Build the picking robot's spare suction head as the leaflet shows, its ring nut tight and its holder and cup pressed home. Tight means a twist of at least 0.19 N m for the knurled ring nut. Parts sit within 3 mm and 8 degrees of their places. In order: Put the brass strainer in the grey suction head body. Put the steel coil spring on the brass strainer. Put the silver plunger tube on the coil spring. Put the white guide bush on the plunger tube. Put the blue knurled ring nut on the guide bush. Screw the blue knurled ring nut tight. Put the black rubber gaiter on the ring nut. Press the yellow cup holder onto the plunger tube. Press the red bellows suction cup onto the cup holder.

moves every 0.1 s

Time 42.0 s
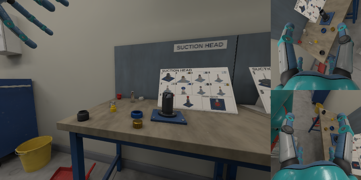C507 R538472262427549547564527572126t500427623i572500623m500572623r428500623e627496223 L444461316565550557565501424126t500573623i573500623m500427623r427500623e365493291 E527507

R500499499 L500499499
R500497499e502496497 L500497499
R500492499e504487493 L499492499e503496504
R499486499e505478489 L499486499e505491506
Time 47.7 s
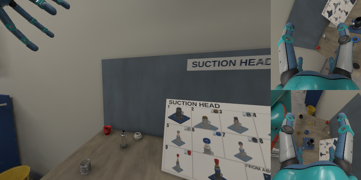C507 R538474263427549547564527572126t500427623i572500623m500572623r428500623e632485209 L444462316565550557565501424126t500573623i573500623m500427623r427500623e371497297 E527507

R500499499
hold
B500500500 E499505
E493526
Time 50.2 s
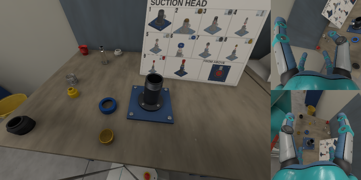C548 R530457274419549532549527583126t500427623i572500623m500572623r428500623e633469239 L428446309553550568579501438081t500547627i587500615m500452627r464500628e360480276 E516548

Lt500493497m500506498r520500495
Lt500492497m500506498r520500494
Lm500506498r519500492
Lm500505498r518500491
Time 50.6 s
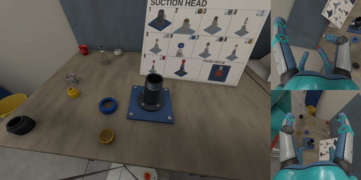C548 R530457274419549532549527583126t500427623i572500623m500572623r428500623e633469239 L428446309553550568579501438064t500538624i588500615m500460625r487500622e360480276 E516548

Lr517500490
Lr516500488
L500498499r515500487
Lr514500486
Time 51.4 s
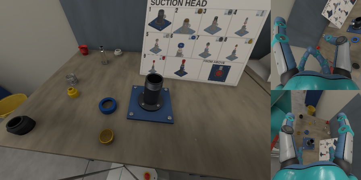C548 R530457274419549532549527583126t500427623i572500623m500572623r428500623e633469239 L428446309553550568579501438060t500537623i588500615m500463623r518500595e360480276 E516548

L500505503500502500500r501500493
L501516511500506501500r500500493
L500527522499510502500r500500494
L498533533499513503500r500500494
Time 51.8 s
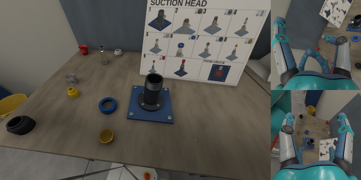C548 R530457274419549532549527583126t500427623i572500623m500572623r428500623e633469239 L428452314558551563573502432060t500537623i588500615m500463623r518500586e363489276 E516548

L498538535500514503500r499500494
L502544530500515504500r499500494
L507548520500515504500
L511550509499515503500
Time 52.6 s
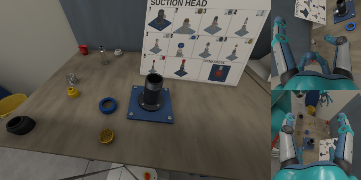C548 R530457274419549532549527583126t500427623i572500623m500572623r428500623e633469239 L437493324574559532536506407060t500537623i588500615m500463623r517500579e375518265 E516548

L521544477499515503500e512522478
L521543475499515504500e512520478
L522541473499515504500
L522540472499515503500
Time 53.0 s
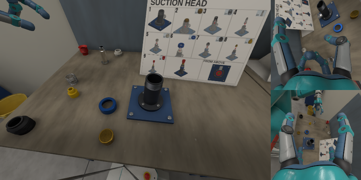C548 R530457274419549532549527583126t500427623i572500623m500572623r428500623e633469239 L446513313576564514514506401060t500537623i588500615m500463623r517500579e380526256 E516548

L522539470499515503500
L522538469500515503500
L522537468500515504500
L523537467499515504500e510509484
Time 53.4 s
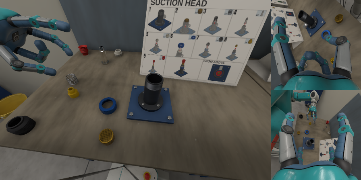C548 R530457274419549532549527583126t500427623i572500623m500572623r428500623e633469239 L456530300574567497491505401060t500537623i588500615m500463623r517500579e383530247 E516548

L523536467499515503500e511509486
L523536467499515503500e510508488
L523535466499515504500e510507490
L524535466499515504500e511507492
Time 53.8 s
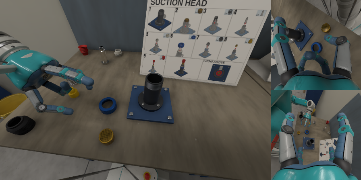C548 R530457274419549532549527583126t500427623i572500623m500572623r428500623e633469239 L465546285568571480469503405060t500537623i588500615m500463623r517500579e387534241 E516548

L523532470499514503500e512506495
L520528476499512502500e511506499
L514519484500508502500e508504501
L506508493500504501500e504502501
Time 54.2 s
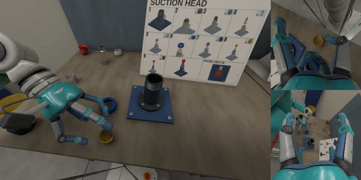C548 R530457274419549532549527583126t500427623i572500623m500572623r428500623e633469239 L474559274560573468453500412060t500537623i588500615m500463623r517500579e392536240 E516548

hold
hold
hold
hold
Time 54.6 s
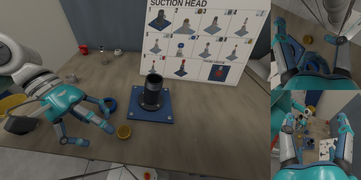C548 R530457274419549532549527583126t500427623i572500623m500572623r428500623e633469239 L474560274560573467452500412060t500537623i588500615m500463623r517500579e392536240 E516548

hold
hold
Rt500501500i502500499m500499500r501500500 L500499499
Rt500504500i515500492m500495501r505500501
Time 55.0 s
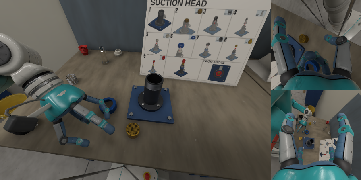C548 R530457274419549532549527583126t500428623i573500623m500572623r428500623e633469239 L474560274560573467452500412060t500537623i588500615m500463623r517500579e392536240 E516548

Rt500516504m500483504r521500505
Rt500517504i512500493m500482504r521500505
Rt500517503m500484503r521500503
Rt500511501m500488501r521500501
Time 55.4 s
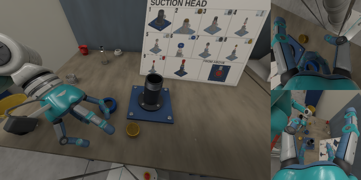C548 R530457274419549532549527583098t500445627i587500616m500555627r448500628e633469239 L474560274560573467452500412060t500537623i588500615m500463623r517500579e392536240 E516548

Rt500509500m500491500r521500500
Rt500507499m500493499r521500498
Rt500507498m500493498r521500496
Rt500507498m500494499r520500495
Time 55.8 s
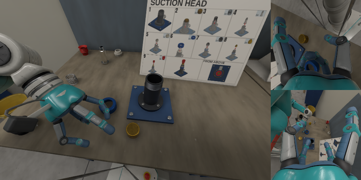C548 R530457274419549532549527583077t500455626i587500615m500545627r472500627e633469239 L474560274560573467452500412060t500537623i588500615m500463623r517500579e392536240 E516548

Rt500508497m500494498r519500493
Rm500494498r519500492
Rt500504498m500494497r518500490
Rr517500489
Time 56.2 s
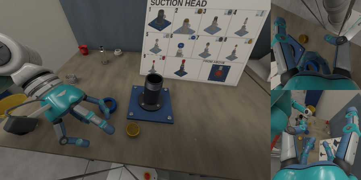C548 R530457274419549532549527583061t500463623i587500615m500538624r494500618e633469239 L474560274560573467452500412060t500537623i588500615m500463623r517500579e392536240 E516548

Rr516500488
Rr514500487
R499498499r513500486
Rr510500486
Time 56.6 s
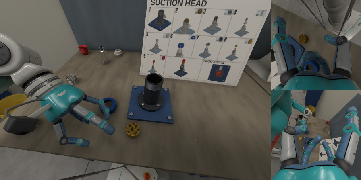C548 R530457274419549532549527583059t500464623i587500615m500536623r511500604e633469239 L474560274560573467452500412060t500537623i588500615m500463623r517500579e392536240 E516548

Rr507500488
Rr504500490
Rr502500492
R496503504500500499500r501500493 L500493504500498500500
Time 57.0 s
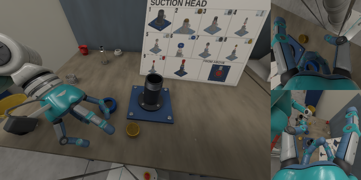C548 R530457274419549532549527583059t500464623i587500615m500536623r518500591e632469240 L474560274560573467452500412060t500537623i588500615m500463623r517500579e392536240 E516548

R489512512500501498500r500500493 L500483512500495500500
R481518523501502497500r500500493 L499473520500492499500
R474519534501502496500r499500494 L499465526500490499500e505501518
R470521537501502495500r499500495 L499460528500488499500e508501523
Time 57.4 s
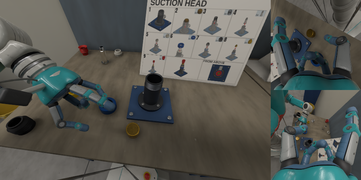C548 R523464284421552534552524582059t500464623i587500615m500536623r518500582e626470249 L474549282564573474462500408060t500537623i588500615m500463623r517500579e393536246 E516548

R469528533500503494500 L500458529499487499500e509500528
R471536523501503494500 L501459530499488499500e509497531
R474543512501503495500 L501461533500488499500e502490537
R478548502501503495500 L500463535500488499500e496485539
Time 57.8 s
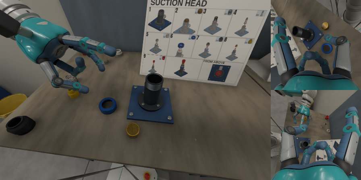C548 R511479294427558537556519580059t500464623i587500615m500536623r517500579e615475261 L474532295568572486479500402060t500537623i588500615m500463623r517500579e396535259 E516548

R483551494501503495500 L500466537500488499500e499485537
R487551488501502495500 L500470535500489499500e505488532
R490551484501502495500 L501474528500490499500
R491551482501503495500 L500481518500493500500
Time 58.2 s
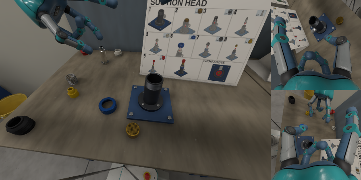C548 R505502291433563540560514578059t500464623i587500615m500536623r517500579e609488262 L474519310571571497496500400060t500537623i588500615m500463623r517500579e397529274 E516548

R493550481500503495500 L499491508500497500500
R495550479500502495500
R496550478501502495500e492535483 L500499499
R497550478501503495500e492534480
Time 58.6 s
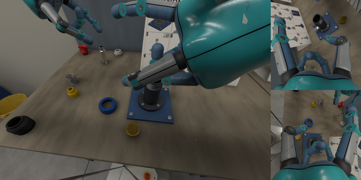C548 R502525282440567543564509576059t500464623i587500615m500536623r517500579e605504256 L474517313571571499499500400060t500537623i588500615m500463623r517500579e397528276 E516548

R498550479501503495500e492533477
R498550479501502495500e492532475
R497550480500502494500e491529475
R496547484500502495500e490525477
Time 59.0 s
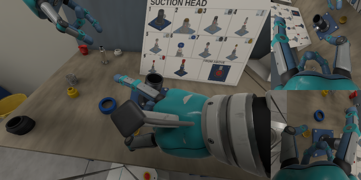C548 R501547274447571546568503574059t500464623i587500615m500536623r517500579e601518246 L474517313571571499498500400060t500537623i588500615m500463623r517500579e397528276 E516548

R495540491501502496500e490520483
R496527496e492513490
R497511499500501499500
hold
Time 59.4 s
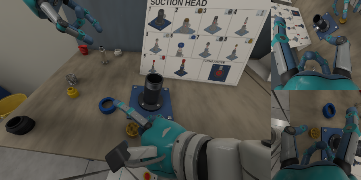C548 R500559271450573547569500572059t500464623i587500615m500536623r517500579e598524240 L474517313571571499498500400060t500537623i588500615m500463623r517500579e397528276 E516548

hold
hold
hold
hold
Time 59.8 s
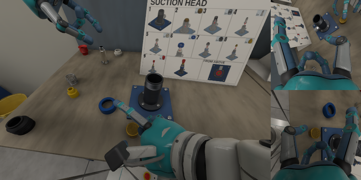C548 R500559271451573547569500572059t500464623i587500615m500536623r517500579e598524241 L474517313571571499498500400060t500537623i588500615m500463623r517500579e397528276 E516548

hold
hold
R499508506
R497518512
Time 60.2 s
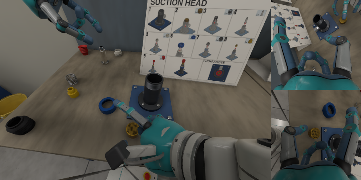C548 R500561273451573547569500572059t500464623i587500615m500536623r517500579e598524241 L474517313571571499498500400060t500537623i588500615m500463623r517500579e397528276 E516548

R496521511
R496518506
R498511502
hold
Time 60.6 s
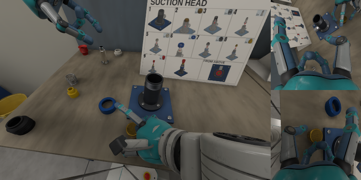C548 R498569276451573547569500572059t500464623i587500615m500536623r517500579e596526239 L474517313571571499498500400060t500537623i588500615m500463623r517500579e397528276 E516548

hold
hold
Rt500511501m500495502
hold
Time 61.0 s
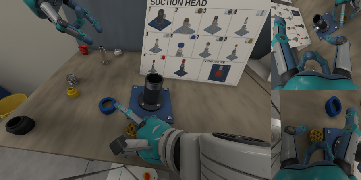C548 R498569276451573547569500572057t500466623i587500615m500535623r517500579e596526239 L474517313571571499498500400060t500537623i588500615m500463623r517500579e397528276 E516548

Rt500510500
Rm500493500
Rm500492499
Rm500491499
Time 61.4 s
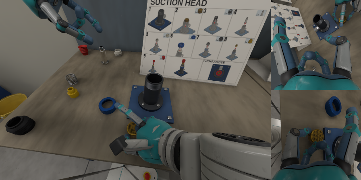C548 R498569276451573547569500572040t500475623i587500615m500528624r517500579e596526239 L474517313571571499498500400060t500537623i588500615m500463623r517500579e397528276 E516548

Rm500492499
Rm500492499
Rm500491498
Rm500490497
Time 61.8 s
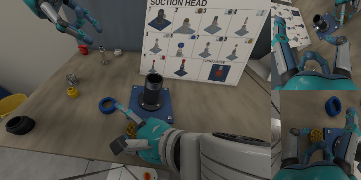C548 R498569276451573547569500572036t500474624i587500615m500523624r517500579e596526239 L474517313571571499498500400060t500537623i588500615m500463623r517500579e397528276 E516548

Rt500503499m500489496
Rt500505498m500489496
R499498500t500508497
R499493500t500510496m500490496e500495506
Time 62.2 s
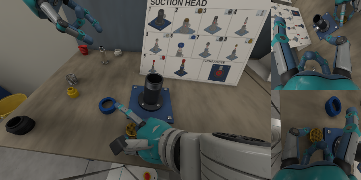C548 R498569276451573547569500572035t500473624i587500615m500521624r517500579e596526239 L474517313571571499498500400060t500537623i588500615m500463623r517500579e397528276 E516548

R500486500
R500477499
R500473499
R500480499
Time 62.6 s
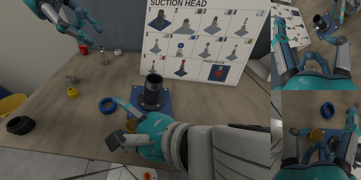C548 R498561276451573547569500572034t500474623i587500615m500522624r517500579e596523243 L474517313571571499498500400060t500537623i588500615m500463623r517500579e397528276 E516548

hold
hold
hold
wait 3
R499499499
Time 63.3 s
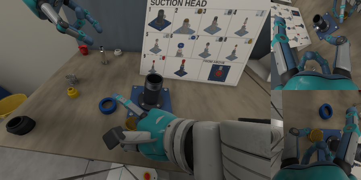C548 R498559276451573547569500572034t500474623i587500615m500522624r517500579e596523243 L474517313571571499498500400060t500537623i588500615m500463623r517500579e397528276 E516548

hold
hold
hold
R508491503500499500500
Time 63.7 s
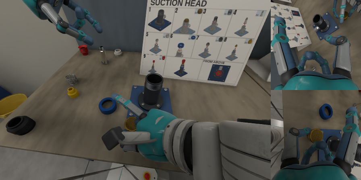C548 R498559276451573547569500572034t500474623i587500615m500522624r517500579e596523243 L474517313571571499498500400060t500537623i588500615m500463623r517500579e397528276 E516548

R518483506e519483507
R529475508e529475507
R535470508500499500500e535470503
R537467510e537464502
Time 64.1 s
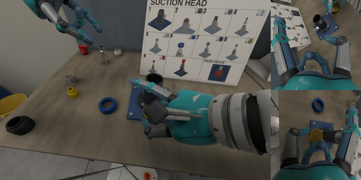C548 R511548279450573546568500573034t500474623i587500615m500522624r517500579e607513245 L474517313571571499498500400060t500537623i588500615m500463623r517500579e397528276 E516548

R536466514500499500500
R530466522500499500500
R522469527500499500500
R508479528
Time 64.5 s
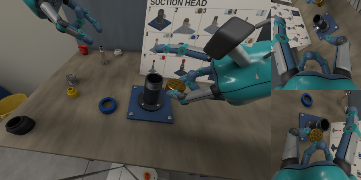C548 R523534289449573546567500574034t500474623i587500615m500522624r517500579e620496247 L474517313571571499498500400060t500537623i588500615m500463623r517500579e397528276 E516548

R497490524500499499500
R494497514
hold
hold
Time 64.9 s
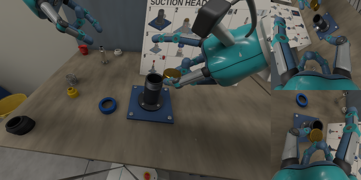C548 R521533294449573545567500575034t500474623i587500615m500522624r517500579e618493251 L474517313571571499498500400060t500537623i588500615m500463623r517500579e397528276 E516548

hold
R495501505500500501500
R489502512e490502509
R485503516501500502500e486502512
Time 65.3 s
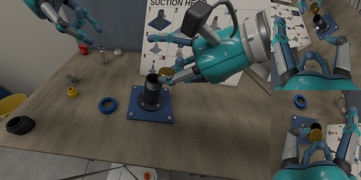C548 R518534298448573545566501575034t500474623i587500615m500522624r517500579e616494253 L474517313571571499498500400060t500537623i588500615m500463623r517500579e397528276 E516548

R485503517e486503512
R489506512500500501500
R493507507500500501500
R497505503
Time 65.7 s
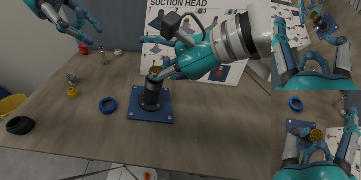C548 R514537303447572546566502575034t500474623i587500615m500522624r517500579e611496256 L474517313571571499498500400060t500537623i588500615m500463623r517500579e397528276 E516548

hold
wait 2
R500499499
R500500498
R500504498
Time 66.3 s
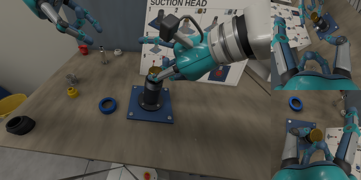C548 R514538303447571546567501575034t500474623i587500615m500522624r517500579e611496256 L474517313571571499498500400060t500537623i588500615m500463623r517500579e397528276 E516548

R499507499
hold
R500501499
Rt500502501m500497499
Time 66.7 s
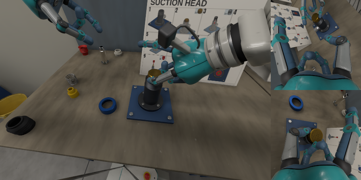C548 R514540303447571546566501575034t500474623i587500615m500522624r517500579e610498255 L474517313571571499498500400060t500537623i588500615m500463623r517500579e397528276 E516548

Rt500503501m500496498
Rt500494501m500505500
Rt500491498m500505499
Rt500494497m500505499
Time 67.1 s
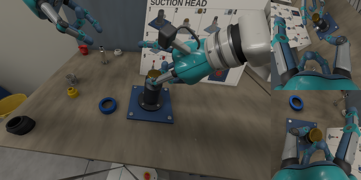C548 R514540302447571546566501575041t500469624i587500615m500523623r517500579e610498255 L474517313571571499498500400060t500537623i588500615m500463623r517500579e397528276 E516548

Rt500495498m500506500
Rt500499500m500508500
Rm500508501
Rm500506500
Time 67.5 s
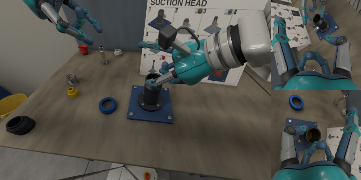C548 R514540302447571546567501575053t500465623i587500615m500531623r517500579e610498255 L474517313571571499498500400060t500537623i588500615m500463623r517500579e397528276 E516548

hold
hold
hold
R508488493 L488506502500497500500
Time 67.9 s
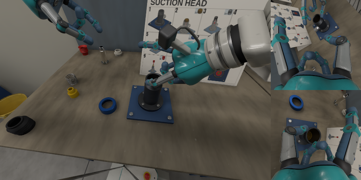C548 R514540302447571546567501575056t500465623i587500615m500534623r517500579e610498255 L474517313571571499498500400060t500537623i588500615m500463623r517500579e397528276 E516548

R517476486 L475513505500495500500
R523465481500498500500 L462516507500493501500e479503471
R527459481500496500500 L455516509500491501500e478501468
R530455486501494500500 L451517510500491501500e477499467
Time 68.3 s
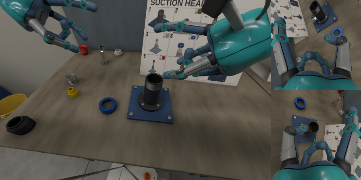C548 R523527296446571544565501576056t500465623i587500615m500534623r517500579e621488250 L460524316570571506509500400060t500537623i588500615m500463623r517500579e389529265 E516548

R532455492501493500500 L451518509500491501500e479498468
R536457496500492500500 L452521508500491501500e483499469
R538460497500492500500 L453524508500490501500e488499470
R534466498500493500500 L456527509500490501500e492500473
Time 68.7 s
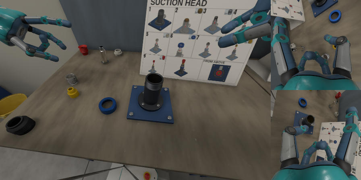C548 R538509293441571539556500583056t500465623i587500615m500534623r517500579e633465239 L439533321568572515522500402060t500537623i588500615m500463623r517500579e381528251 E516548

R527473498500495500500 L460531509500491502500e496501476
R515485498500497501500 L466537510500491502500e501503480
L473540510500491501500e505505484
L487538508500492501500e509508489
